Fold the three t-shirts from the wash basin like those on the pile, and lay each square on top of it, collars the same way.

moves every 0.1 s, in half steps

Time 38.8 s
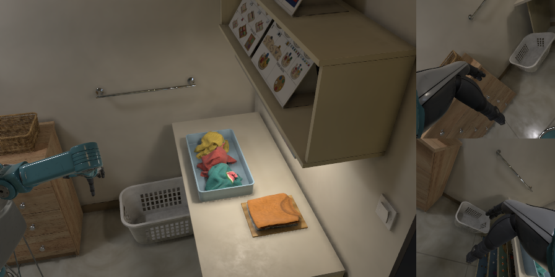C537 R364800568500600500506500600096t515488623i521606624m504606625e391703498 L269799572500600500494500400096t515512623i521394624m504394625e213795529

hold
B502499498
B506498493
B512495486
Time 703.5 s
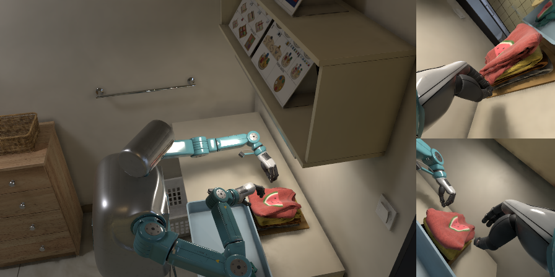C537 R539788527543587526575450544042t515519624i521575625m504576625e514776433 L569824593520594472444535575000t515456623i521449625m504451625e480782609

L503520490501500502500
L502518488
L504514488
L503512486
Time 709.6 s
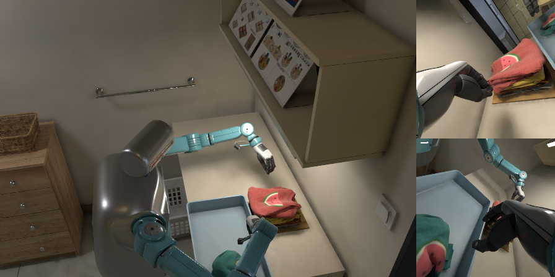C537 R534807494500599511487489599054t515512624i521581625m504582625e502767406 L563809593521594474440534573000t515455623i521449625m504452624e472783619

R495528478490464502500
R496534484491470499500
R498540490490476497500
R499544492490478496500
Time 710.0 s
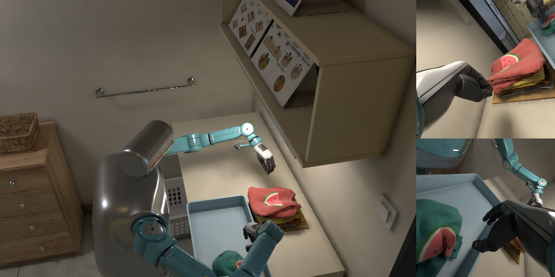C537 R534812490498600505467495594055t515512624i521582625m504582625e504770410 L563809593521594474440534573000t515455623i521449625m504452624e472783619

R500542494490480496500e511506517
R499528496495486498500
hold
R500500500500500500500
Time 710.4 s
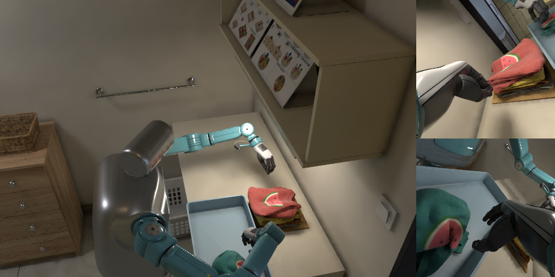C537 R534819489500600500456500590055t515512624i521582625m504582625e506771412 L563809593521594474440534573000t515455623i521449625m504452624e472784619

hold
hold
R500514500500496500500t500503500i500498500m500499500
R498526501500492500500t500507500i500496500m500498500
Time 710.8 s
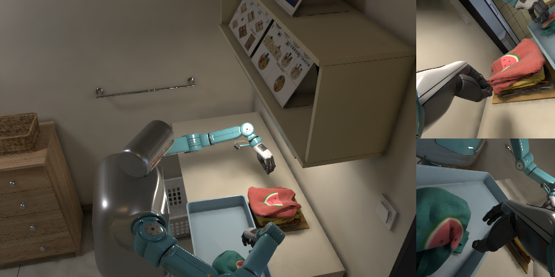C537 R534821489500600500454500589054t515513624i521581625m504582625e506771412 L563809593521594474440534573000t515455623i521449625m504452624e472784619

R496532501500490500500t500501500i500499500m501500500
R496532500500490500500t500507500i500496500m500497500
R496532500499490498500t500501500i500498500m500498500
R497532497499490498500t500502500m500499500
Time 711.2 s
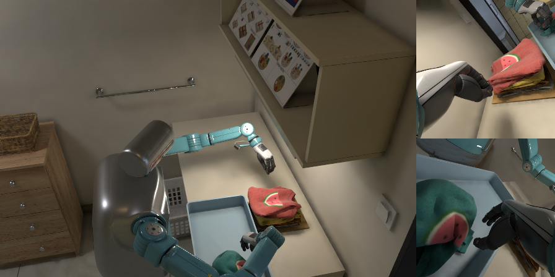C537 R533828489500600500448501585045t515518625i521578625m504579625e506775414 L563809593521594474440534573000t515455623i521449625m504452624e472784619

R497532499500490500500t500508498i500494499m500497499
R497532499500490500500t500501500i500497500m500495500
R497530499t500504500i500497500m500498500
R499530498500498500500t500497501i500500501m500499501
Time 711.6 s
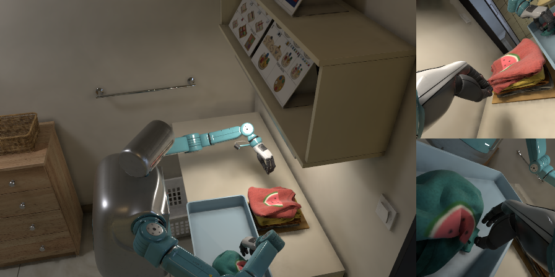C537 R532834489500600500444500583039t515521624i521574625m504576625e506778415 L563809593521594474440534573000t515455623i521449625m504452624e472784619

R499528498m500499500
R499526498t500498500m500498500e499504503
R499516498
hold
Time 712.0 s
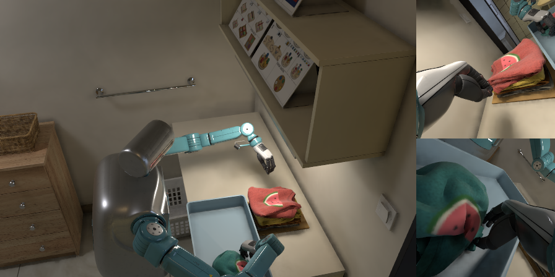C537 R532839488500600500444500583040t515519624i521574626m504575625e506779416 L563809593521594474440534573000t515455623i521449625m504452624e472783619

hold
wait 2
R500502500
hold
R500504500
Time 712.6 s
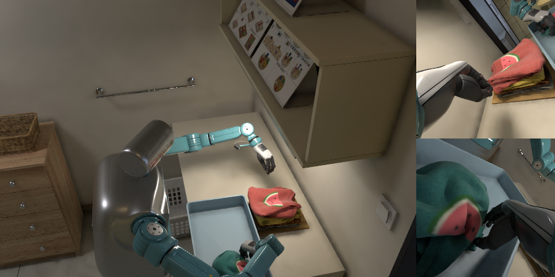C537 R532839488500600500444500583040t515519624i521574626m504574625e506779416 L563809593521594474440534573000t515455623i521449625m504452624e472783619

R500506500
R500506500
R500506500t500503500i500497499m500497500
Ri500496499m500499500
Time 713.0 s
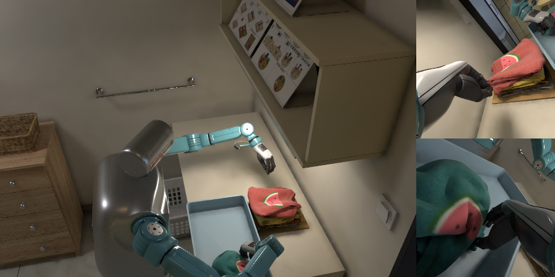C537 R532840488500600500443500582039t515520624i521573626m504574625e506779416 L563809593521594474440534573000t515455623i521449625m504452624e472783619

R500504500t501509499i500492499m500497500
R500506500t500501500i500499500m500499500
R500506500t500506499i500497500m500497500
R500506500t500508498i500496499m500496499
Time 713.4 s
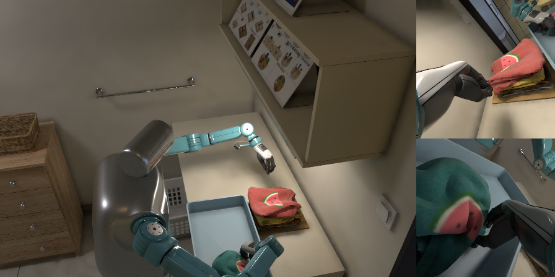C537 R532841488501600500443501582030t516525624i521569625m504571625e505780416 L563809593521594474440534573000t515455623i521449625m504452624e472783619

Rt500506499i500497499m500497499
Rt500502500m500498500
Rt500500501m500499500
Rt500504500i500497500m500498500
Rt501507499i500495500m500497500
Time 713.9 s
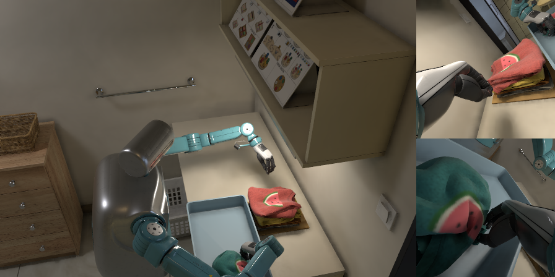C537 R532841488501600500443501583021t515530623i521565624m504568625e506780416 L563809593521594474440534573000t515455623i521449625m504452624e472783619

Rt501513497i500491499m500495499
Rt501512496i500491498m500494499
Rt501510497i500493498m500494499
Rt500507498i499494498m500495499
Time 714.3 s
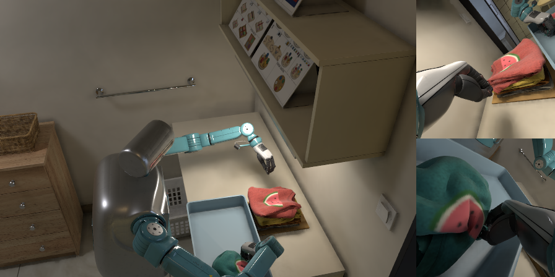C537 R532841488500600500443501582003t516541621i521558623m504561624e505780416 L563809593521594474440534573000t515455623i521449625m504452624e472783619

R500502500t500505499
R500504500t500504499i500495499
Rt500501501i500497500m500500501
Rt500498501i500498500
Rt500497501i500499500
R500506500t500499501i500498500m500499500
Rt500502500i500496499m500498500
R500504500t500505498i500494498m500497499
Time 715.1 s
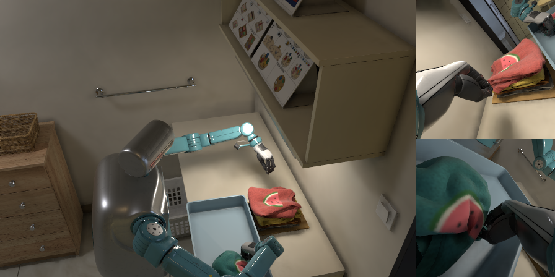C537 R532841488500600500444500583002t516540622i521558624m504558624e505780416 L563809593521594474440534573000t515455623i521449625m504452624e472783619

Rt501510497i500491497m500496499
Rt501511497i499491497
Rt501511497i499491497m500497499
Rt501511496i499490497m500497499
Rt501511496m500496499
R500504500i500489496
Rt501512496i499489496
Rt501512495i499488496m501496498
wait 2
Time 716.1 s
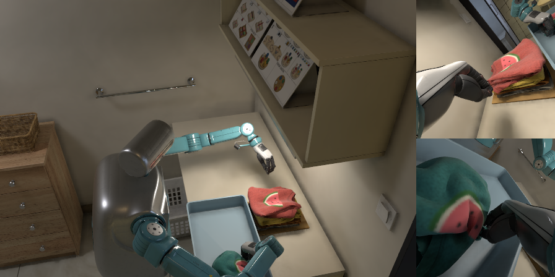C537 R532841488500600500444500583000t516541623i521557625m504556624e506780416 L563809593521594474440534573000t515455623i521449625m504452624e472783619

Rt501513495
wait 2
R501478502501502502500 L499494503497500499500t502485494i499511495
R501454504503504503500 L495486504497498497500t502493497i499506497m500500499
R500436506505506502500 L491482506496498495500t501506500i500495499m500491500
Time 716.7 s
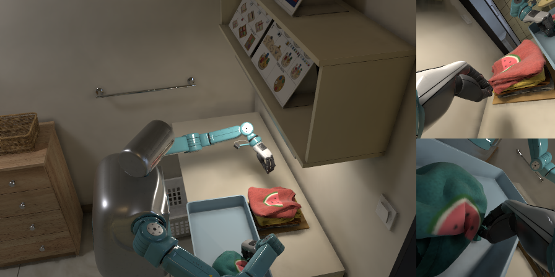C537 R532837489499600501445499583000t516541623i521557625m505555624e506779416 L563807593522594473440535572000t515456623i522448625m504451624e471784620

R497432510505508502500 L490482506496498495500t500505501i500497500m500494501
R496432510509512505500 L488484507494500496500t500510501i500493500m500491501
R496430512514514507500 L485486506493500494500t500506501i500496501m500496501
R494430513518516508500e491480478 L483484507493500494500t500509500i500492500m500493500
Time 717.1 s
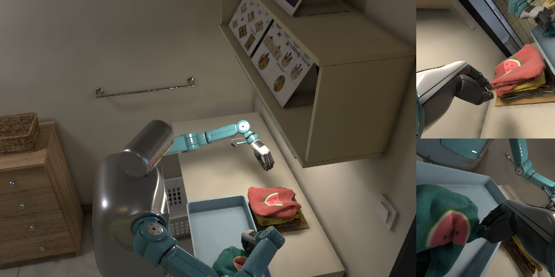C537 R531822491497600507452492587000t516541623i521557625m505555624e505775412 L561804594526592469441540570007t515464624i521442625m504442625e468785622

R492430516519518510500 L481482507493500494500t500503500i500498500m500498500
R491430515519518510500 L481484507491500495500t500506500i500494500m500494500
R492428516518518508500 L482484509491500495500t500502500i500498500m500497500
R492428518518518508500 L481484507491500495500t500505500i500495500m500494500
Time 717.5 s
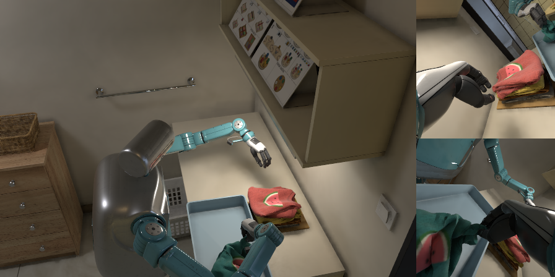C537 R530809495493598520462479590000t515541623i521557625m505555624e503771408 L557801595529589465443545568016t515469624i521438625m504438625e463787625

R490428519518518508500 L481482507493500492500t500502500i500498500m500498500
R490428519518518508500e488482481 L480484508491500493500t500505500i500495500m500496500
R489426520521518504500 L478484511490500491500t501503500i500497500m500498500
R488426518521518504500 L478484511490500491500t501504500i500496500m500496500
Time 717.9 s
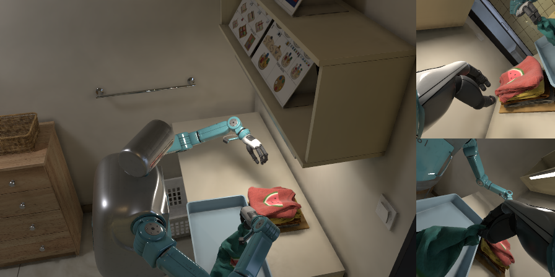C537 R528792500492593535477464590000t515541623i521557625m505555624e500768404 L553796597535584459445554564026t515474624i521433625m504433625e458788627

R486428519521518504500 L478484509490502491500
R487428520522520502500 L478482511488502492500t500503500i500497500m500497500
R486428523522520502500 L478482511487500490500t500503500m500498500
R486426523522518502500e490480487 L478482509487500490500t500504500i500497500m500497500
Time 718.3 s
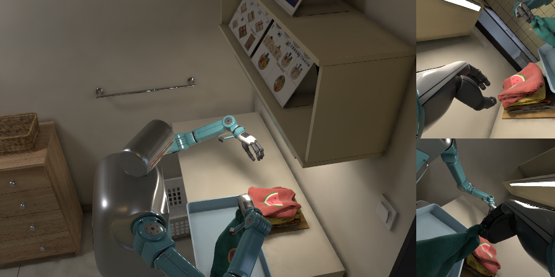C537 R525776504497587550491450586000t515541623i521557625m505555624e497766401 L548792599540578452450562560032t515477624i521429625m504429625e453791629

R487424522523518504500 L477484507490500491500
R489424520523518504500 L480484508490500491500t500503500i500497500m500497500
R486426519520518503500 L481484506488500492500t500503500i500497500m500497500
R486428519520518501500 L481486506488500492500
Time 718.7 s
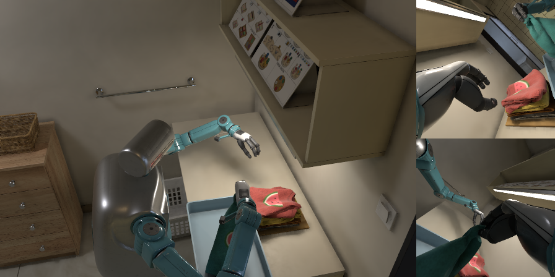C537 R522760509502578562503437578000t515541623i521556625m505555624e496761399 L544788600545571446454570555039t515480624i521426625m504426625e448794630

R485428521519516499500 L479488506488500492500t500503500i500498500m500498500
R487430520518514497500 L478488505489500489500e476510505
R487432520517514495500e499462498 L478486505489500489500t500502500i500498500m500498500
R487434520518514497500 L478486505490500491500
